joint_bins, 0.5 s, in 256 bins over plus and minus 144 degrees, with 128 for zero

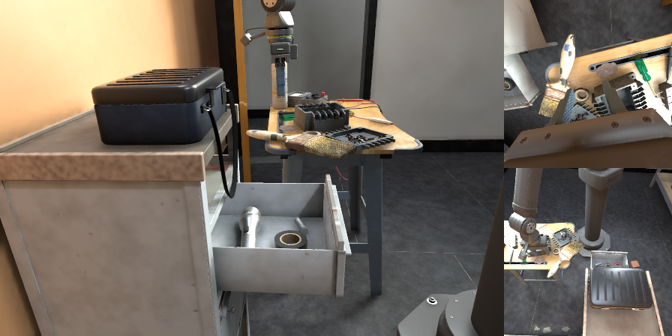R joints -17 67 75 0 38 -32, 588 169 651, -1 0 -100, 75 -66 -1, 53. Camera -133 829 815, 74 -56 -37, -62 -78 -5

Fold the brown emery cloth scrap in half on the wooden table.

131 134 122 128 128 119 124
